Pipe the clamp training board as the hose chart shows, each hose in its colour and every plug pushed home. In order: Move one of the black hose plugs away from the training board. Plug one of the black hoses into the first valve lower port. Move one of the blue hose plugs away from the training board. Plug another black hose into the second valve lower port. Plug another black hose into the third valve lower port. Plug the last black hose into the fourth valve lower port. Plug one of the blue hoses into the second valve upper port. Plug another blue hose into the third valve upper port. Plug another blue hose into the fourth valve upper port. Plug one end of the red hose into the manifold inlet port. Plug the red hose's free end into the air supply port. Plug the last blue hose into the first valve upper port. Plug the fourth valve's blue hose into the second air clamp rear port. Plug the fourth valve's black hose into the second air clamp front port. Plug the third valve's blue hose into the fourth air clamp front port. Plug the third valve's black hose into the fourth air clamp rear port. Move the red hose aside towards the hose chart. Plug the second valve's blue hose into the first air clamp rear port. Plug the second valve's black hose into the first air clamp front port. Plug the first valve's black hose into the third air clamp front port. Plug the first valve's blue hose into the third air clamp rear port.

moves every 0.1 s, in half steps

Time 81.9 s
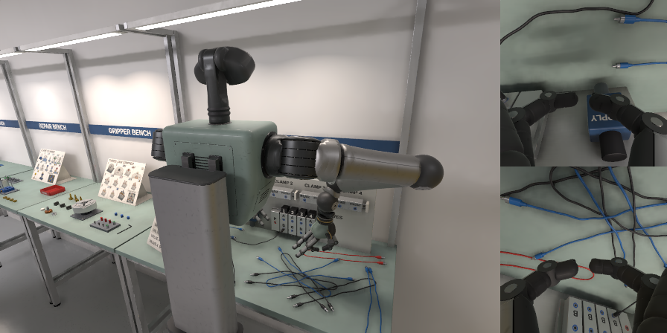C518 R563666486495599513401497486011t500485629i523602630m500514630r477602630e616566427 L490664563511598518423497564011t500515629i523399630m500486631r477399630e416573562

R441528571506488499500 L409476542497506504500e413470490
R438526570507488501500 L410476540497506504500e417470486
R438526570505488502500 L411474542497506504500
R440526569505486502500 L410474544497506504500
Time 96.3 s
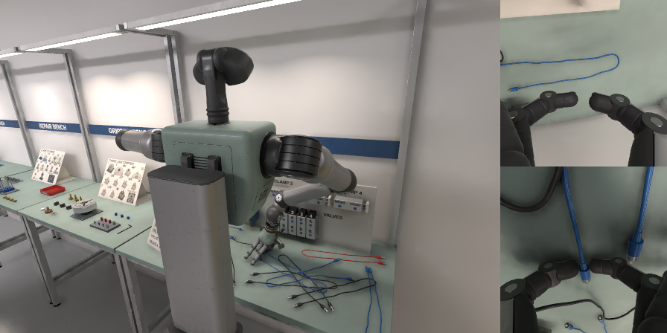C518 R510696527479597516425494434011t500486628i523600631m500514631r477599632e581591481 L416645596507600505434500575011t500515629i523399630m500486631r477399630e365554539

Ri500507494
R503498496t500498501i500503498m500499500r500504496
R504484498t500498501i500499500r500504496
R502468499i500498502
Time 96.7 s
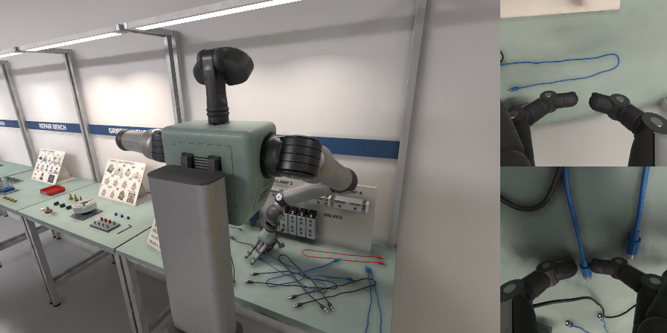C518 R510695527480597516425495434012t500484629i523604628m500514631r477598633e581591480 L417645596507600505434500575011t500515629i523399630m500486631r477399630e365554539

R502456499t500501500
R501456497
R499470498r500504496
hold
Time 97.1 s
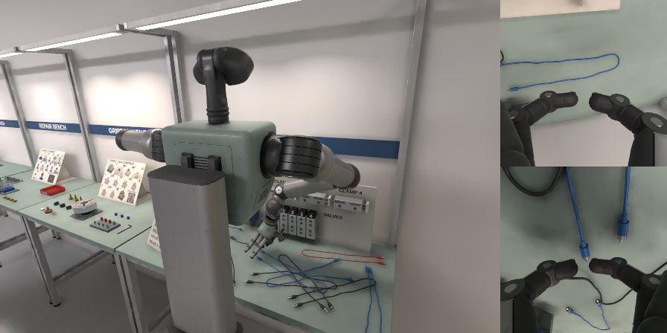C518 R510687527480596517425495434011t500485629i523603629m500513631r477598633e584587481 L417645596507600505434500575011t500515629i523399630m500486631r477399630e365554539

hold
hold
Rr500504496
hold
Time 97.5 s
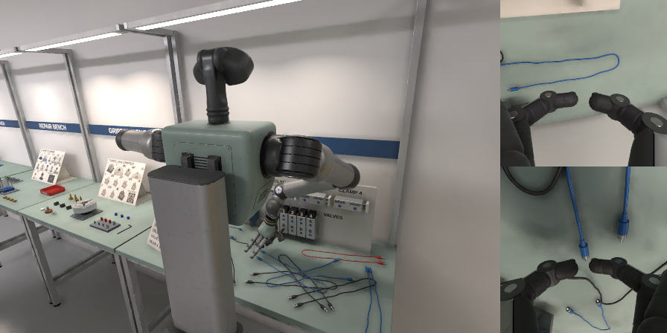C518 R510687527480597516425495434011t500485629i523603629m500513631r477598633e584587481 L417645596507600505434500575011t500515629i523399630m500486631r477399630e365554539

hold
hold
Rr500504496
hold
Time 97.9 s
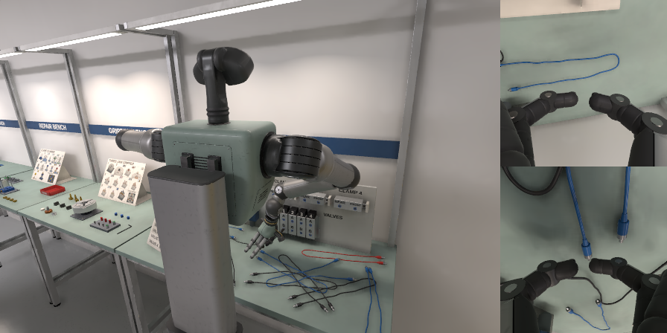C518 R510687527480597516425495434011t500485629i523603629m500513631r477598634e584587481 L417645596507600505434500575011t500515629i523399630m500486631r477399630e365554539

hold
hold
Rr500504496
hold
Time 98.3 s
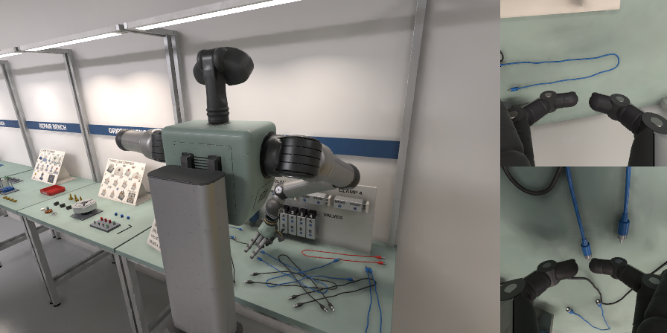C518 R510687527480597516425495434011t500485629i523603629m500513631r477597634e584587481 L417645596507600505434500575011t500515629i523399630m500486631r477399630e365554539

hold
hold
Rr500504497
hold
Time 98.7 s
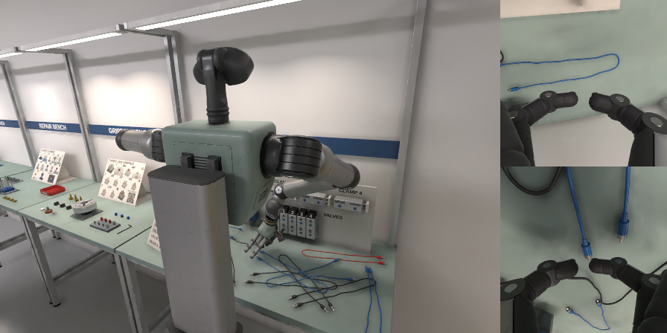C518 R510687527480597516425495434011t500485629i523603629m500513631r477598633e584587481 L417645596507600505434500575011t500515629i523399630m500486631r477399630e365554539

hold
Rr500504496
hold
Rr500504497
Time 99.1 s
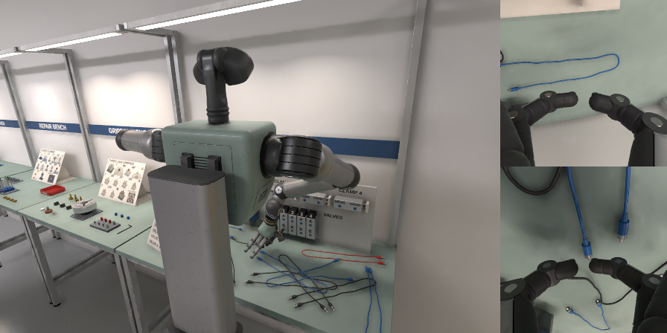C518 R510687527480597516425495434011t500485629i523603629m500513631r477599632e584587481 L417645596507600505434500575011t500515629i523399630m500486631r477399630e365554539

Rr500502498
Rr500504497
hold
Rr500501499
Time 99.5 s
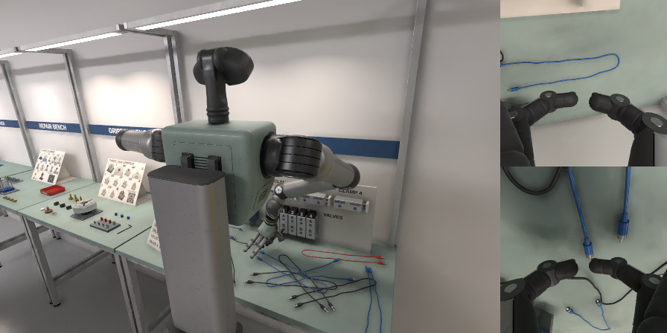C518 R510687527480597516425495434011t500485629i523603629m500513631r477602629e584587481 L417645596507600505434500575011t500515629i523399630m500486631r477399630e365554539

hold
Rr500501499
hold
hold
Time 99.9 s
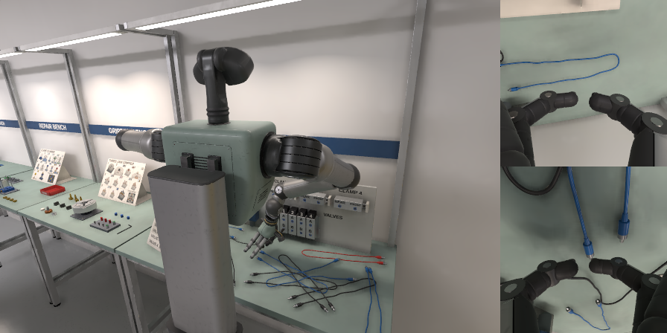C518 R510687527480597516425495434011t500485629i523603629m500513631r477601631e584587481 L417645596507600505434500575011t500515629i523399630m500486631r477399630e365554539

hold
hold
hold
hold
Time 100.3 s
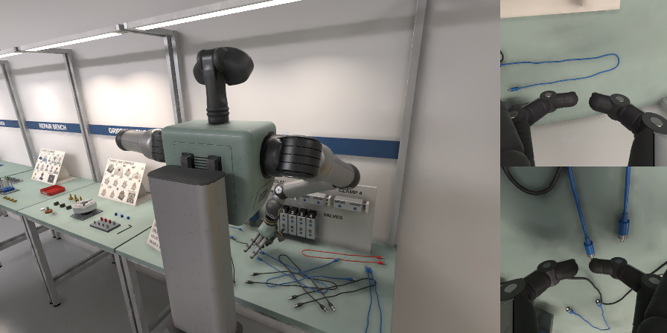C518 R510687527480597516425495434011t500485629i523603629m500513631r477601631e584587481 L417645596507600505434500575011t500515629i523399630m500486631r477399630e365554539

hold
hold
hold
hold
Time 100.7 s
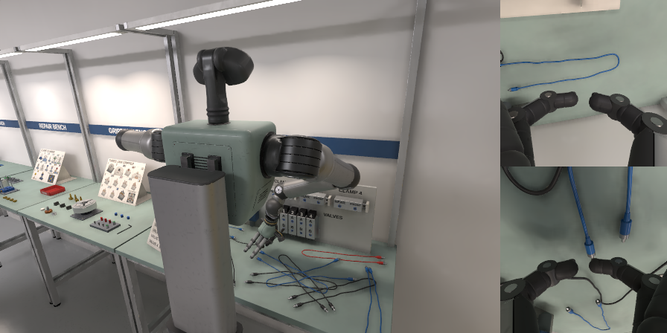C518 R510687527480597516425495434011t500485629i523603629m500513631r477601631e584587481 L417645596507600505434500575011t500515629i523399630m500486631r477399630e365554539

hold
hold
hold
hold
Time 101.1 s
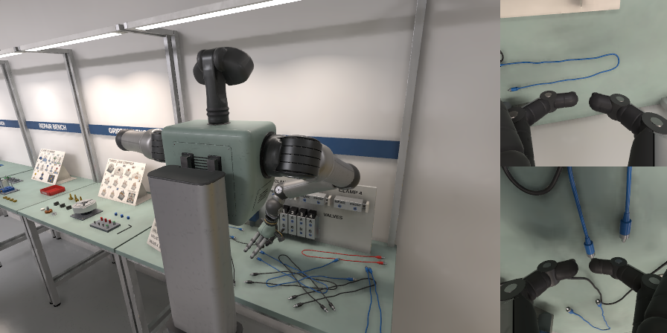C518 R510687527480597516425495434011t500485629i523603629m500513631r477601631e584587481 L417645596507600505434500575011t500515629i523399630m500486631r477399630e365554539

hold
hold
hold
hold
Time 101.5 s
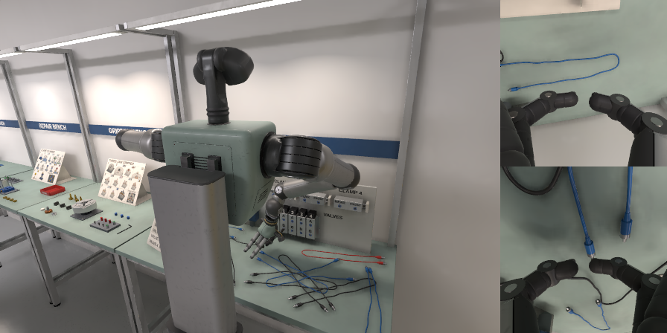C518 R510687527480597516425495434011t500485629i523603629m500513631r477601631e584587481 L417645596507600505434500575011t500515629i523399630m500486631r477399630e365554539

hold
hold
hold
hold
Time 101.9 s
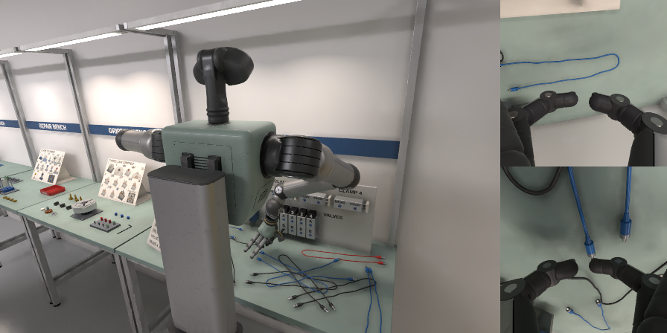C518 R510687527480597516425495434011t500485629i523603629m500513631r477601631e584587481 L417645596507600505434500575011t500515629i523399630m500486631r477399630e365554539

hold
hold
hold
hold
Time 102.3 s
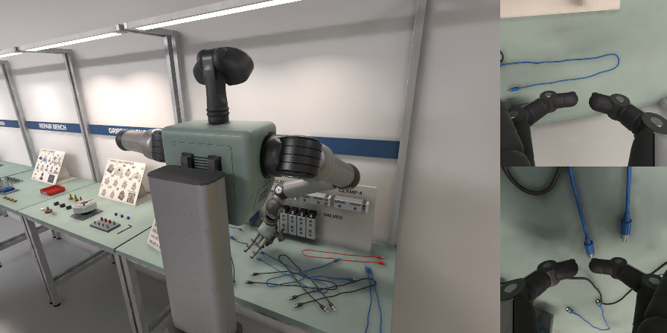C518 R510687527480597516425495434011t500485629i523603629m500513631r477601631e584587481 L417645596507600505434500575011t500515629i523399630m500486631r477399630e365554539

hold
hold
hold
hold
